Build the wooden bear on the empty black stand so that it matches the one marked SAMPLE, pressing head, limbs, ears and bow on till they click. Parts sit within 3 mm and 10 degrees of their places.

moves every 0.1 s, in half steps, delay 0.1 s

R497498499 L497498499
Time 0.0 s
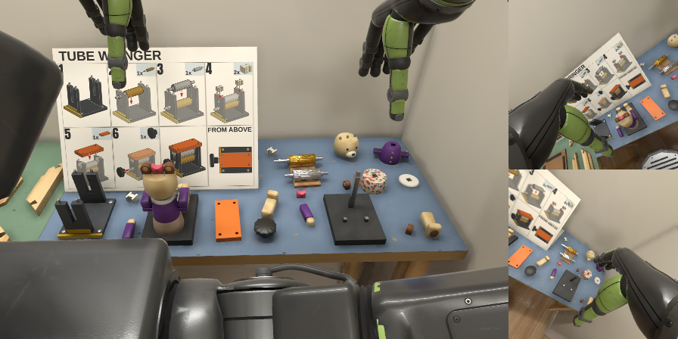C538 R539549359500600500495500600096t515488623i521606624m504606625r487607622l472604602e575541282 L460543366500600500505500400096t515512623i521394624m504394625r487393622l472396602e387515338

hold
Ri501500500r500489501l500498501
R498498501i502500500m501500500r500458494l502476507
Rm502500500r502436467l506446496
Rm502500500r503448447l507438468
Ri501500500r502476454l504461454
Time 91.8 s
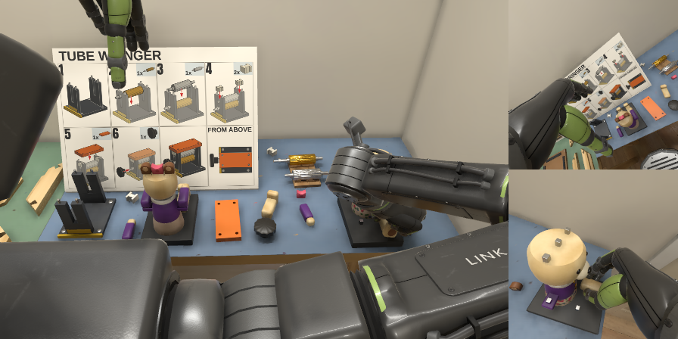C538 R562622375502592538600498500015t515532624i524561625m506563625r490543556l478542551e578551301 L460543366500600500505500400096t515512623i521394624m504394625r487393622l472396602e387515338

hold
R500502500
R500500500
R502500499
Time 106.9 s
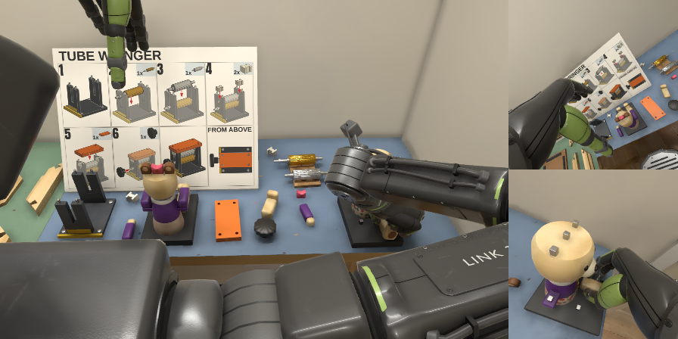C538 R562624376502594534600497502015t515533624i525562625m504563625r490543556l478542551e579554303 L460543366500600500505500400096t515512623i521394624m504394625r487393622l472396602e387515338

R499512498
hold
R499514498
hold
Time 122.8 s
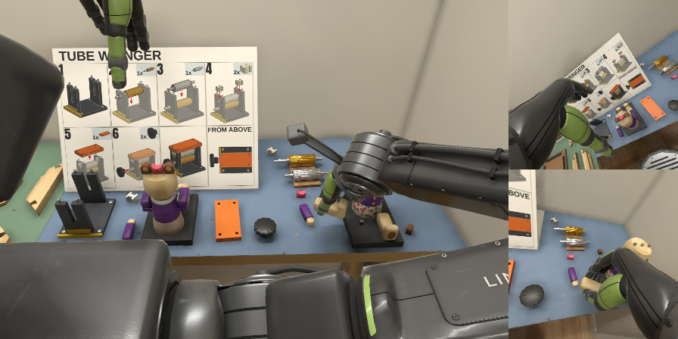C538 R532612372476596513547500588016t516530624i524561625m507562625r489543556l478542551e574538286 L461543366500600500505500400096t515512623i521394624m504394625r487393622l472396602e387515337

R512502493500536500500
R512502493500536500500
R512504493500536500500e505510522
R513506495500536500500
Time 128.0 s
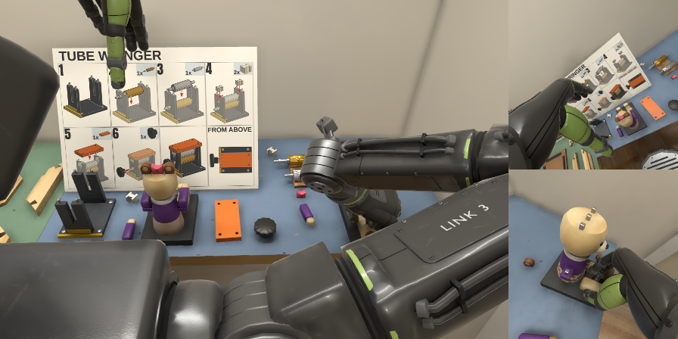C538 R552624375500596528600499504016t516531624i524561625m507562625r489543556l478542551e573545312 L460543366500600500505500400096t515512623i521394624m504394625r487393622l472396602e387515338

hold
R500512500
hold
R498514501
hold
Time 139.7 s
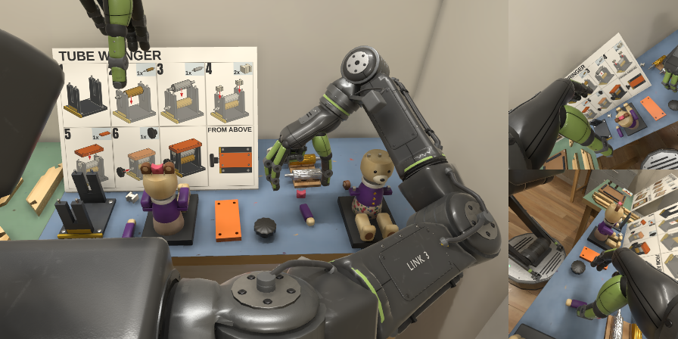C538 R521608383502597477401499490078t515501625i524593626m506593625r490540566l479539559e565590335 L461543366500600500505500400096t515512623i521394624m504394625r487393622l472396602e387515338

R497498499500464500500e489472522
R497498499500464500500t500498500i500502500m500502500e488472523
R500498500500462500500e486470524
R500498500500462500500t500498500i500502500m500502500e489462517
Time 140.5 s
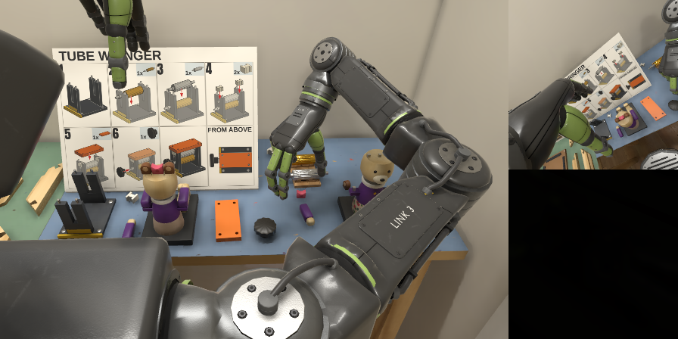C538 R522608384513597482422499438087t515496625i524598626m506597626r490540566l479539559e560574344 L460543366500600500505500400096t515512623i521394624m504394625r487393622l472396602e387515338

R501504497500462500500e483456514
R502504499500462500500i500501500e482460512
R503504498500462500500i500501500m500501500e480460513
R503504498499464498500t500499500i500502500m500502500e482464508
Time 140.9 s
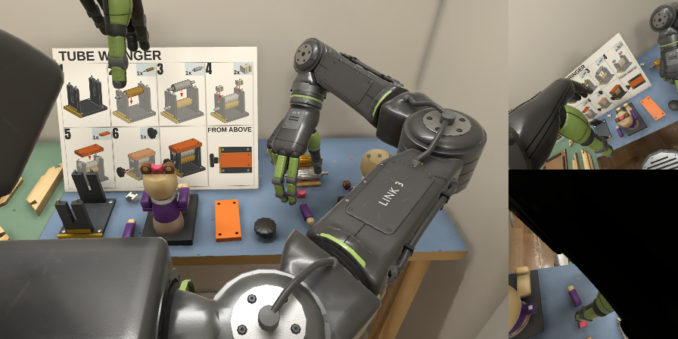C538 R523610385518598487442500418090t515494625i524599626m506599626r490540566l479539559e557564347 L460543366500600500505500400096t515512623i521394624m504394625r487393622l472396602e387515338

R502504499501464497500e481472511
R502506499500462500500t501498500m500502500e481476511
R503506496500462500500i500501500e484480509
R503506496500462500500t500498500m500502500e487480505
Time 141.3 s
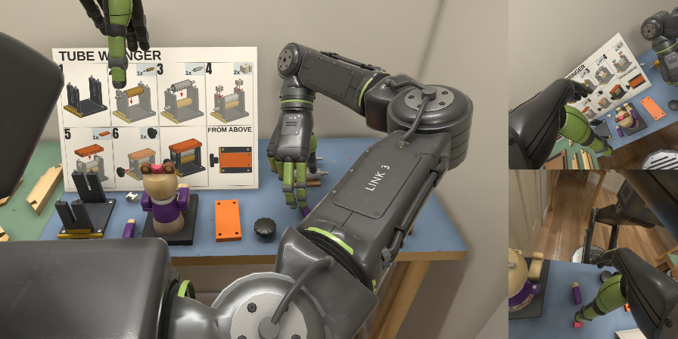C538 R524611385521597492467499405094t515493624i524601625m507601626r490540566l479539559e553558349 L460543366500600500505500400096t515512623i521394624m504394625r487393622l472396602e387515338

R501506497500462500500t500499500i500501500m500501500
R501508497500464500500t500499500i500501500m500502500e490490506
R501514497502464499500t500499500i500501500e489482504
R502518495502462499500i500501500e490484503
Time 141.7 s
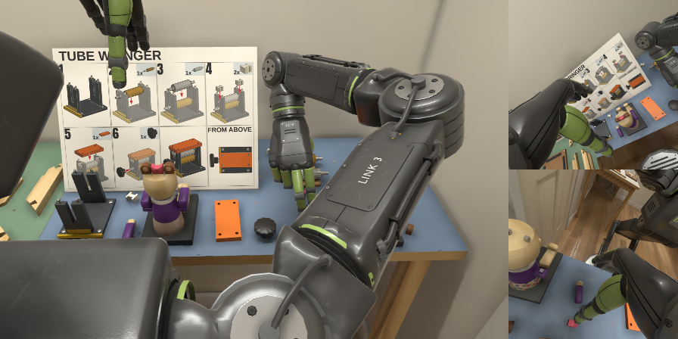C538 R525614385522597498495500400096t515491624i524603625m507603626r490540566l479539559e550555350 L460543366500600500505500400096t515512623i521394624m504394625r487393622l472396602e387515338

R501522493500464500500t500499500e497498502
R502522495500470500500t500499500i500501500m500501500e500502500
R500516496500476500500
R498508497500484500500
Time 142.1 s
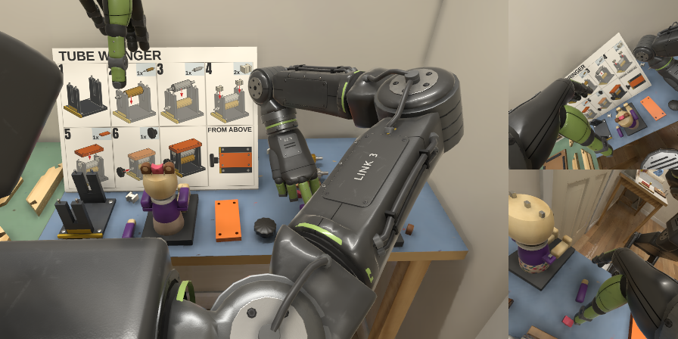C538 R526619384522597504520500402096t515490624i524603625m507604626r490540566l479539559e549553350 L460543366500600500505500400096t515512623i521394624m504394625r487393622l472396602e387515338

R498504497500492500500
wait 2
R499496498
hold
Rt500499500i498501500m499494500
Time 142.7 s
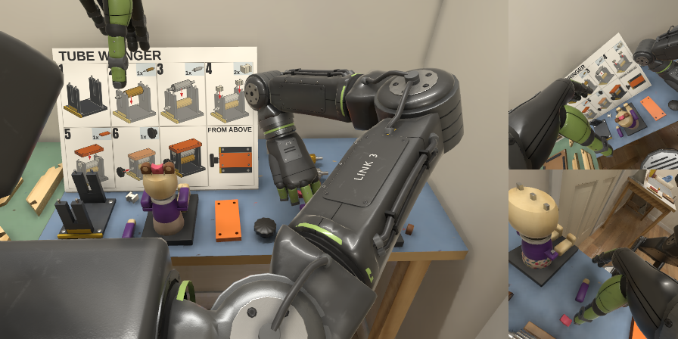C538 R526620384522597505525500403096t515490624i524604625m507604626r490540566l479539559e549553351 L460543366500600500505500400096t515512623i521394624m504394625r487393622l472396602e387515338

Ri496501500m498470494
Rt500498499i493501499m499447473
Ri493501499m500450456
Ri496501499m498470460
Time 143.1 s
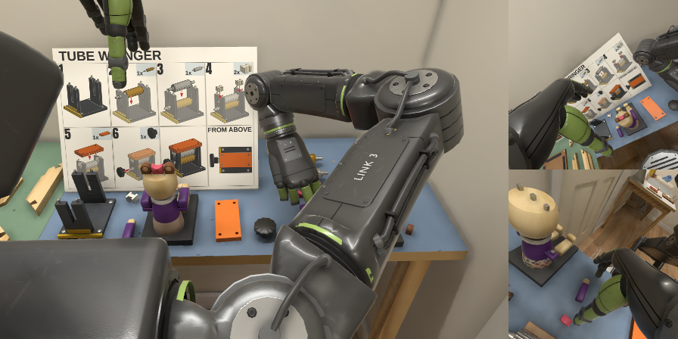C538 R526620384522597505525500403079t515489623i521603625m508563611r490540566l479539559e549553351 L460543366500600500505500400096t515512623i521394624m504394625r487393622l472396602e387515338

Rt500499500m500488474
Ri498501499m501497490
Ri499501500m501499494
Rm500500497
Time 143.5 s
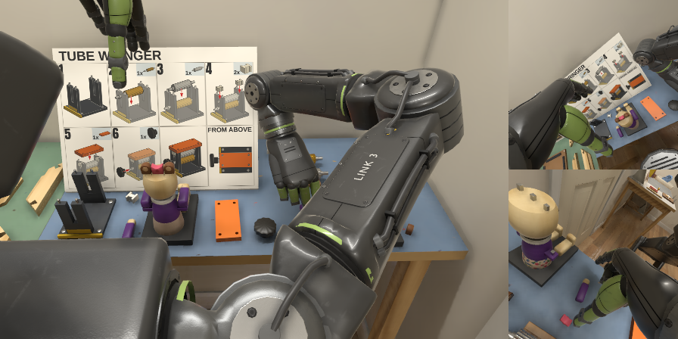C538 R526620384522597505525500403072t515487623i516605624m506544577r490540566l479539559e549553351 L460543366500600500505500400096t515512623i521394624m504394625r487393622l472396602e387515338

hold
hold
Rt500502501i500498501
R499500498t500508502i500492502m500500499r500500499
R499504498t500505501i500496501m501500500r500501500
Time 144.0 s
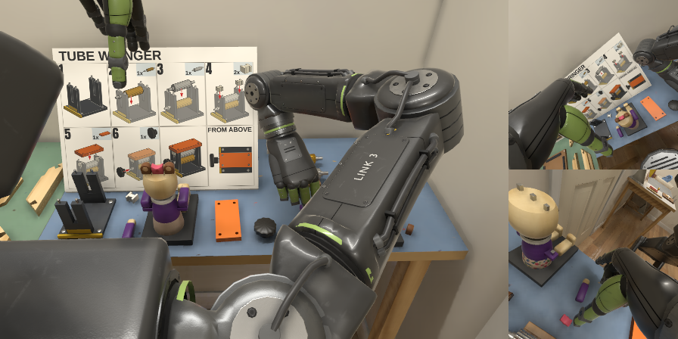C538 R526620384522597505525500403071t515488623i515605624m506544574r490540566l479539559e549553351 L460543366500600500505500400096t515512623i521394624m504394625r487393622l472396602e387515338

R500506500t500503501i500496501
R502504499t500506502i500493502m500500499r500500499
R499502498t500503500i500497500m499500500r500500501
R499504498t500504501i500493501r500500499
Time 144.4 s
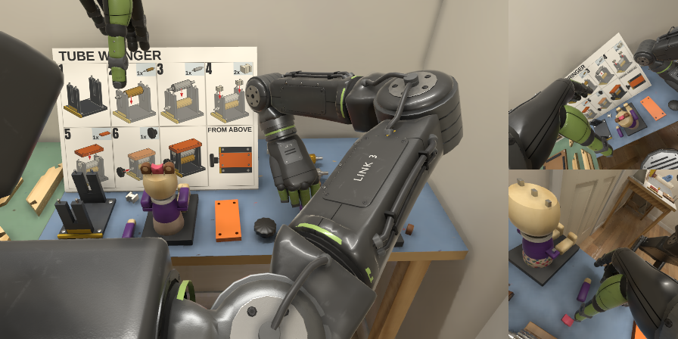C538 R526621384522597505525500403060t515496625i516597626m506544573r490540565l479540559e549554351 L460543366500600500505500400096t515512623i521394624m504394625r487393622l472396602e387515338

R499504498t500495499i500503499m500500501r500500501
R499504498t500501499i500498499
R499506498t500505499
R499506498t500509499
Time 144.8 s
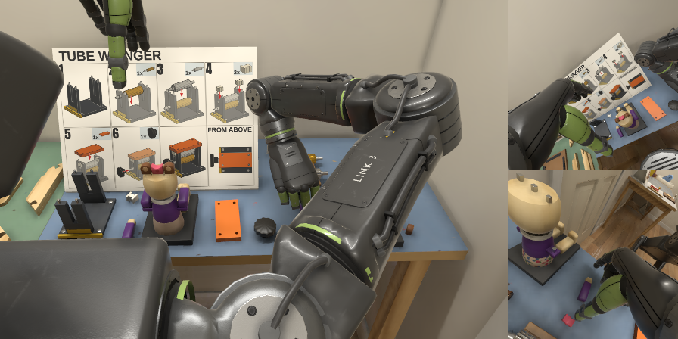C538 R526623384522597505525500403058t515496625i516595626m506544574r490540566l479540559e549555351 L460543366500600500505500400096t515512623i521394624m504394625r487393622l472396602e387515338

R499506498t500504500i500495500
R499506498t500504500i500494500
R499506498i500498500
R498508497t500508500i500494500m500500499r500500499
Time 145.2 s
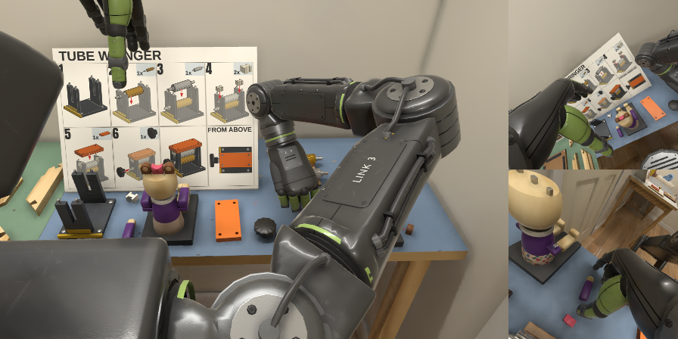C538 R526625384522597505525500403048t515503625i516588625m506544574r490540566l479540559e549556351 L460543366500600500505500400096t515512623i521394624m504394625r487393622l472396602e387515338

R498508497t500503500i500498500m500499500r500500499
R496508497t500507500i500490500m500500499
R497508499t500499500i500501500
R497508499i499502500m500500501r500500501
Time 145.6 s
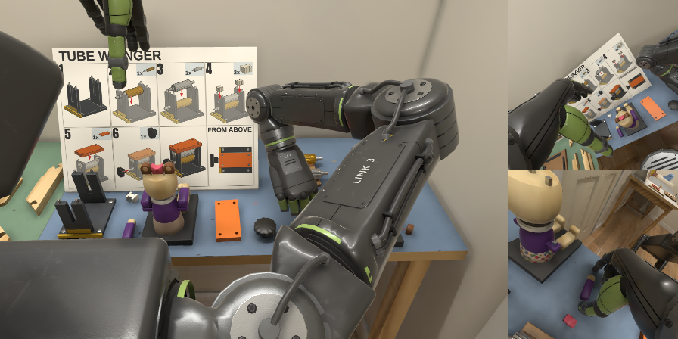C538 R526627384522597505525500403039t515509625i516582625m506543574r490540566l479539559e549557352 L460543366500600500505500400096t515512623i521394624m504394625r487393622l472396602e387515338

R499504498m500500501
R499502498
hold
hold
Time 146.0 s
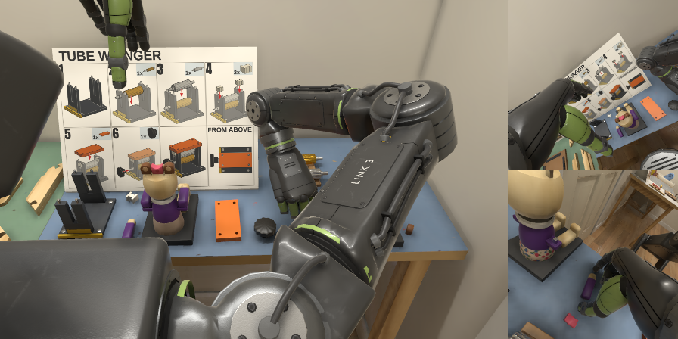C538 R526629384522597505525500403043t515507625i515586625m506544574r490540566l479540559e549558352 L460543366500600500505500400096t515512623i521394624m504394625r487393622l472396602e387515338

R499498498t500501500i500498500
R500500500t500503500i501496500r500500499
Rt500510500i501489500m500500498r500500498l500500499
Rt500503500i500495500m500500499r500500499l500499500
Rt500503500i500495500m500500501r500500501
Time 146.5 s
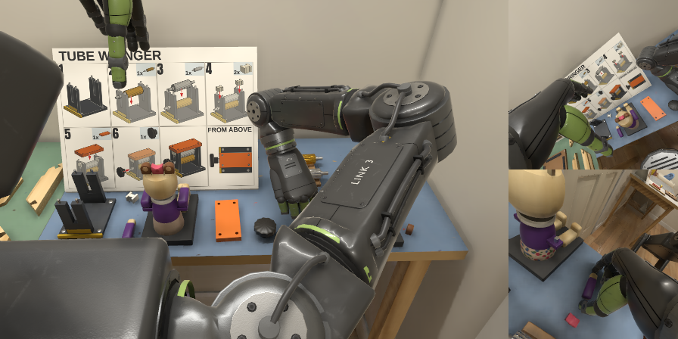C538 R527629385522597505525500403034t515512625i516580625m506544573r490540565l479540559e549558352 L460543366500600500505500400096t515512623i521394624m504394625r487393622l472396602e387515338

Rm500500501r500500501l500500501
Rt500509499i501489499m500500499r500500499l500500499
Rt501517498i502482497m500500497r500500497l501500497
Rt501521497i502479496m500500497l501501497
Rm500500497r500500497
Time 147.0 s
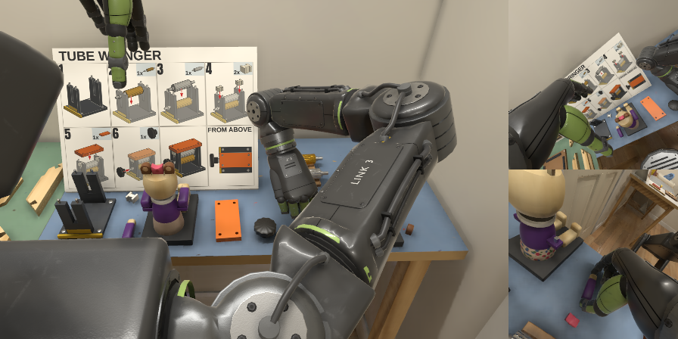C538 R527629385522597505525500403031t515514625i516576625m506544572r490540564l479539558e549558352 L460543366500600500505500400096t515512623i521394624m504394625r487393622l472396602e387515338

Rt502523496i502478495m500500497r500500497l501501498
Rm500500497l500500498
Rm500500497r500500497l500500498
hold
R498494497m500500497r500501497l500501498
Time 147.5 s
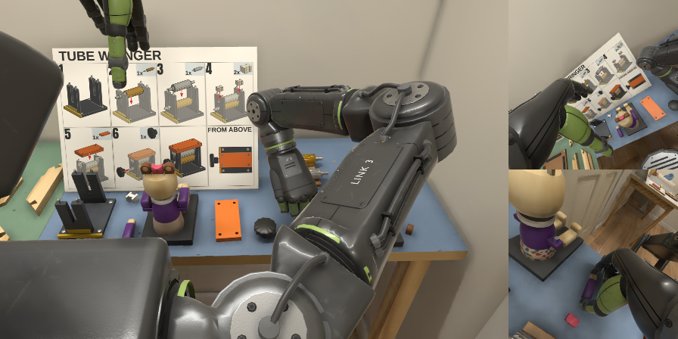C538 R527629385522597505525500403031t515514625i516576625m506544568r490540560l479540554e549558352 L460543366500600500505500400096t515512623i521394624m504394625r487393622l472396602e387515338

R499482498
R499466498m500500497r500501498l500501498
R502448499500504500500e502476492
R508438498500508500500m500501498r500501498l500501498e506468485
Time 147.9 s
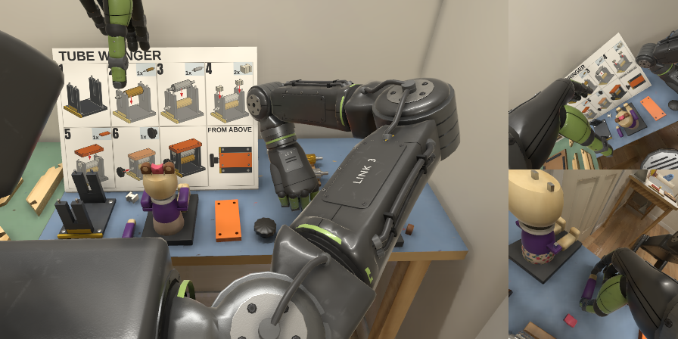C538 R527624384522598505525500403031t515514625i516576625m506544565r490541558l478541552e550557351 L460543366500600500505500400096t515512623i521394624m504394625r487393622l472396602e387515338

R527438494500514500500
R545442491499520498500
R555456488499520498500r499502499e524476469
R554470486500516500500e519472469
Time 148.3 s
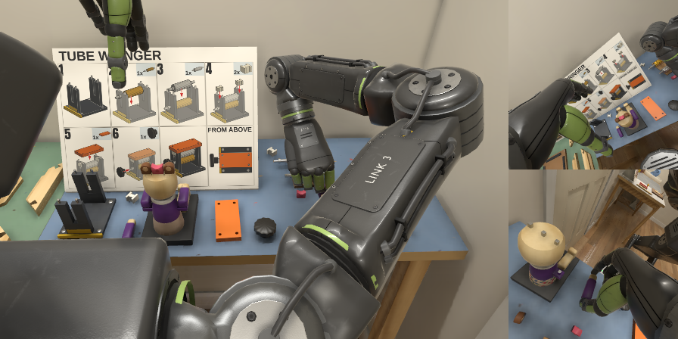C538 R534612383522597503514499401031t515514625i516576625m506545563r490542556l478542551e553551347 L460543366500600500505500400096t515512623i521394624m504394625r487393622l472396602e387515338

R542482488502512499500e517484477
R526490490e513496486
R512496493499502498500e505498493
hold
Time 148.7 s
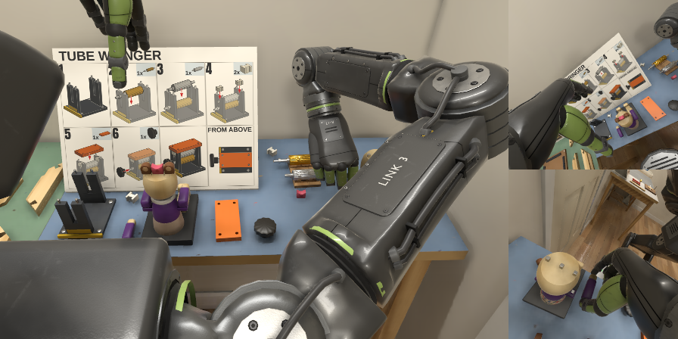C538 R542609381522597502507500400031t515514625i516576625m506545563r490543555l478542551e557547341 L460543366500600500505500400096t515512623i521394624m504394625r487393622l472396602e387515338

hold
hold
hold
R499498498
R504498500
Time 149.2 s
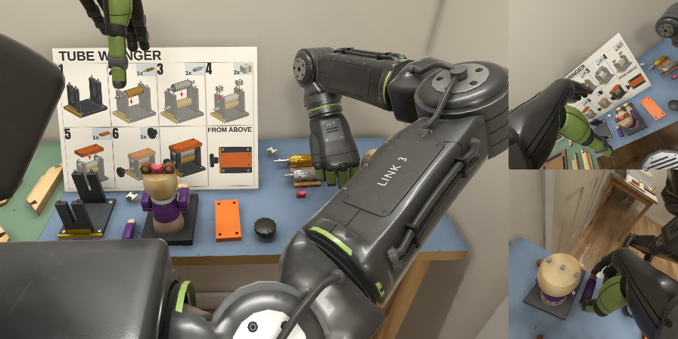C538 R543609381523597501506500400031t515514625i516576625m506545563r490543555l478542551e557547341 L460543366500600500505500400096t515512623i521394624m504394625r487393622l472396602e387515338

R507498501
R509498500
R511498499502502499500
R511498499
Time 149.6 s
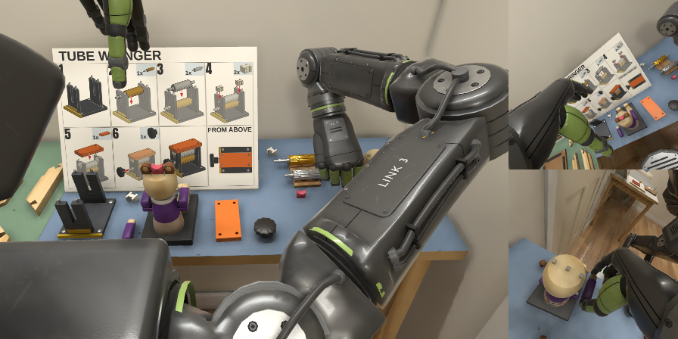C538 R545609382523597501506500400031t515514625i516576625m506545563r490543555l478542551e557548341 L460543366500600500505500400096t515512623i521394624m504394625r487393622l472396602e387515337

R509498500501500502500
R509498500
R509498500e500496500
R506498499
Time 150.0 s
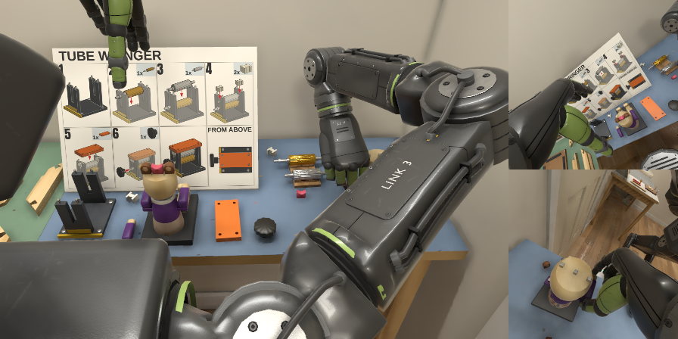C538 R547610382522598501506500400031t515514625i516576625m506545563r490543555l478542551e559548340 L460543366500600500505500400096t515512623i521394624m504394625r487393622l472396602e387515338

R504496500
R503496498
R503496498
hold
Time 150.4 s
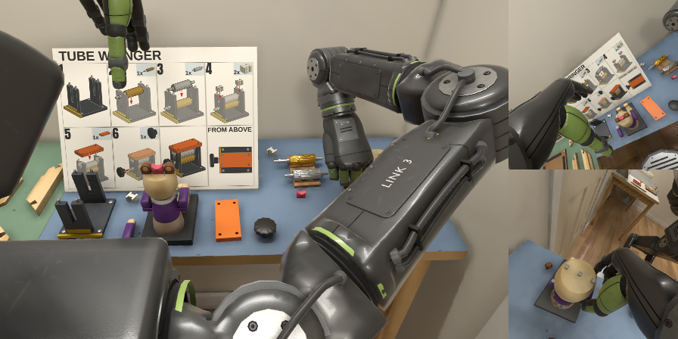C538 R548609382522598501506500400031t515514625i516576625m506545563r490543555l478542551e559548340 L460543366500600500505500400096t515512623i521394624m504394625r487393622l472396602e387515338

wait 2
R496498497
hold
R495498498
hold
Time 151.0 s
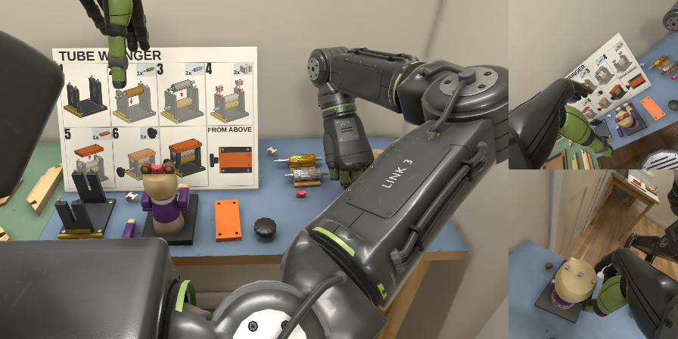C538 R548609382522598501506500400031t515514625i516576625m506545563r490543555l478542551e559548340 L460543366500600500505500400096t515512623i521394624m504394625r487393622l472396602e387515338

R496498497499502498500
hold
R498498497500500500500
hold
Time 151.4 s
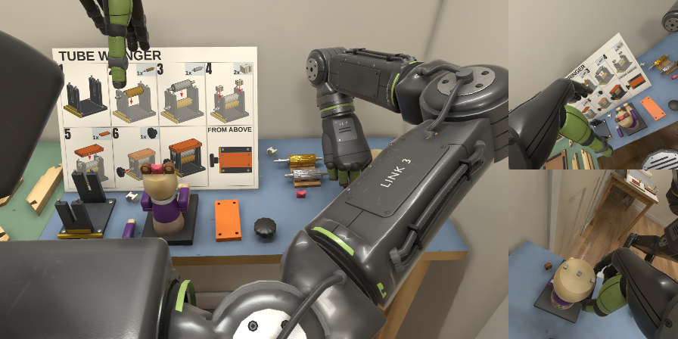C538 R548610382523597501505500400031t515514625i516576625m506545563r490543555l478542551e558548340 L460543366500600500505500400096t515512623i521394624m504394625r487393622l472396602e387515338

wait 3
R499498498
hold
hold
R499500498
hold
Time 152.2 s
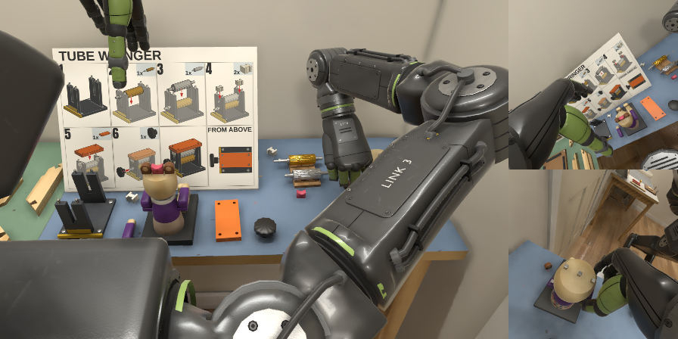C538 R548610382522597501505500400031t515514625i516576625m506545563r490543555l478542551e559548340 L460543366500600500505500400096t515512623i521394624m504394625r487393622l472396602e387515338

R497500499
R497500499
R499500498
R499502498
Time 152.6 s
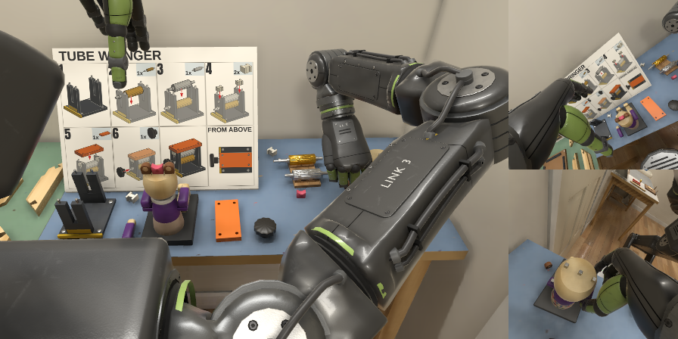C538 R548610382522597501505500400031t515514625i516576625m506545563r490543555l478542551e558548340 L460543366500600500505500400096t515512623i521394624m504394625r487393622l472396602e387515338

hold
R497500499
hold
R496500497
